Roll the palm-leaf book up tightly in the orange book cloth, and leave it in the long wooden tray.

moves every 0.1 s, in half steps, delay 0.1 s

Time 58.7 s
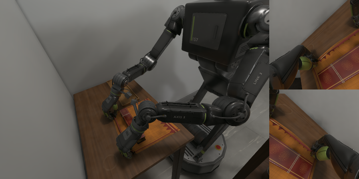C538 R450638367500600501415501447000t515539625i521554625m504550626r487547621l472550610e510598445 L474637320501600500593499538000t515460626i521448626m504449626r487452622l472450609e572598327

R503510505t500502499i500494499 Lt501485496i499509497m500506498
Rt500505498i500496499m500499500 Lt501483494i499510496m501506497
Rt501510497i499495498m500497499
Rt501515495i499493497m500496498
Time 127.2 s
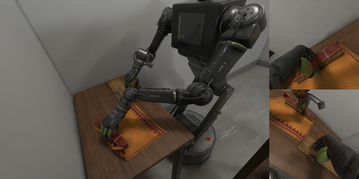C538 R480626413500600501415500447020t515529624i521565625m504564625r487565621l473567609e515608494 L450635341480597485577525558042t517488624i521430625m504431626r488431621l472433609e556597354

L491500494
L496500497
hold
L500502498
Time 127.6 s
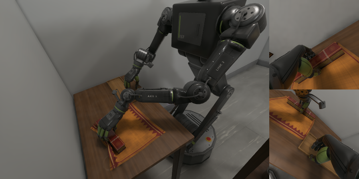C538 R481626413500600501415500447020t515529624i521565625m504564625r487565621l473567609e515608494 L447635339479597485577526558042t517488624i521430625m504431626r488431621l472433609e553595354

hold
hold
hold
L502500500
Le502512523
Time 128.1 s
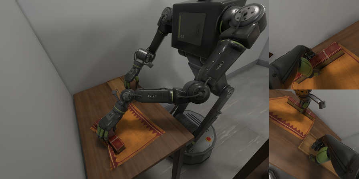C538 R481626413500600501415500447020t515529624i521565625m504564625r487565621l473567609e515608494 L447635339479597485577526558042t517488624i521430625m504431626r488431621l472433609e553595354

Le501518537
Le501516537
Le499512535
hold
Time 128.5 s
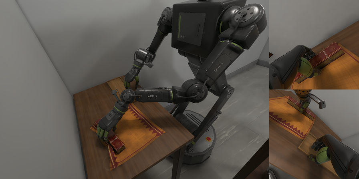C538 R481626413500600501415500447020t515529624i521565625m504564625r487565621l473567609e515608494 L447635339479597485577526558042t517488624i521430625m504431626r488431621l472433609e553598360

hold
hold
L502498500
L502492500
L504484501e500496488
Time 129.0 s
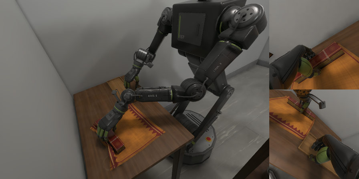C538 R481626413500600501415500447020t515529624i521565625m504564625r487565621l473567609e515608494 L447635339479597485577526558042t517488624i521430625m504431626r488431621l472433609e553598363

L506474501498500502500
L510472502
L515476505
L514482503
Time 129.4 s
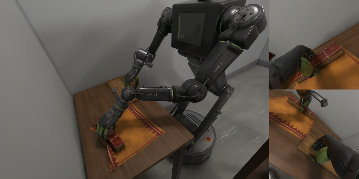C538 R480626413500600501415500447020t515529624i521565625m504564625r487565621l473567609e515608494 L448631340479596484577527558041t517488624i521430625m504431626r488431621l472433609e554599361

L510488502
hold
L502496500500502500500
hold
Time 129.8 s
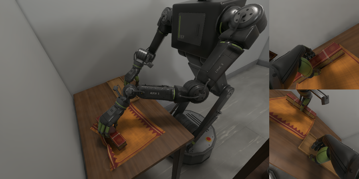C538 R481626413500600501415500447020t515529624i521565625m504564625r487565621l473567609e515608494 L450629340479596484577527558041t517488624i521430625m504431626r488431621l472433609e555600361

L502496500
hold
Le498500512
Le496506530
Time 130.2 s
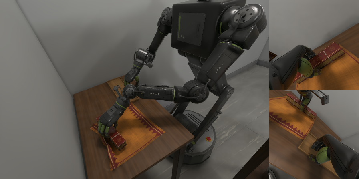C538 R481626413500600501415500447020t515529624i521565625m504564625r487565621l473567609e515608494 L450629340479596484577527557041t517488624i521430625m504431626r488431621l472433609e555600360

Le494508540
Le494506542
Le493502533
hold
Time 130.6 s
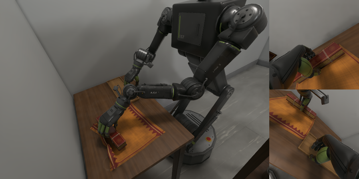C538 R481626413500600501415500447020t515529624i521565625m504564625r487565621l473567609e515608494 L449629340479596484577527557041t517488624i521430625m504431626r488431621l472433609e555601368

hold
hold
L508496502
L513494505e508504489
L521494508e518510479
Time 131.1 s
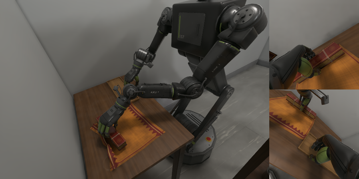C538 R480626413500600501415500447020t515529624i521565625m504564625r487565621l473567609e515608494 L450629340479596484577527557041t517488624i521430625m504431626r488431621l472433609e555602370

L532494513500502500500e527514475
L545496519e541520469
L554496525502504500500e548520463
L562498529502504500500e553518458
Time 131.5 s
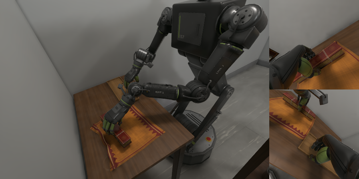C538 R480626413500600501415500447020t515529624i521565625m504564625r487565621l473567609e515608494 L456629343479596484578527557041t517487624i521430625m504431626r488431621l472433609e561605365

L567498532500504500500e556514456
L569498532500506498500e554508454
L571496532500506498500e554508464
L569496532500504500500
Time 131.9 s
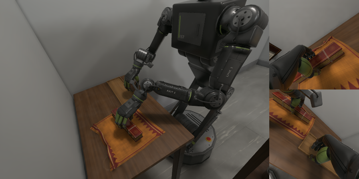C538 R481626413500600501415500447020t515529624i521565625m504564625r487565621l473567609e515608494 L470629350478596485580527554041t517487624i521431625m504431626r488431621l472433609e574609355

L569498532500504500500
L569500534500504498500
L571502534500504498500e555512499
L567502534500504500500
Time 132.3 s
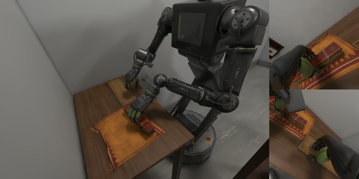C538 R481626413500600501415500447020t515529624i521565625m504564625r487565621l473567609e515608494 L486629358477596485582527551041t517487624i521431625m504431626r488431621l472433609e587612354

L565500531500504500500
L561502532500504498500
L557504532
L550506526500502500500
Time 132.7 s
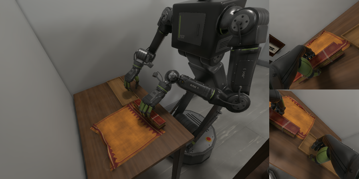C538 R481626413500600501415500447020t515529624i521565625m504564625r487565621l473567609e515608494 L500630365477596486583527549041t517487624i521431625m504431626r488431621l472433609e599614355

L542508523e539498498
L531510516500502500500
L522510511
L515508507
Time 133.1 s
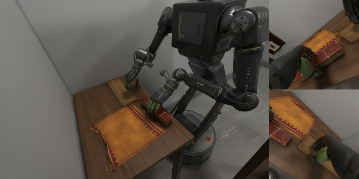C538 R481626413500600501415500447020t515529624i521565625m504564625r487565621l473567609e515608494 L509632370477596486584527547041t517487624i521431625m504431626r488431621l472433609e607614355

L507502504
hold
hold
hold
L502498500
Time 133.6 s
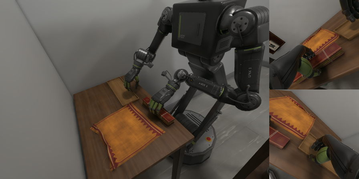C538 R481626413500600501415500447020t515529624i521565625m504564625r487565621l473567609e515608494 L511633371477596487584527547041t517487624i521431625m504431626r488431621l472433609e610614356

L502500500
L502504500
L502504500
L502502500
L502502500
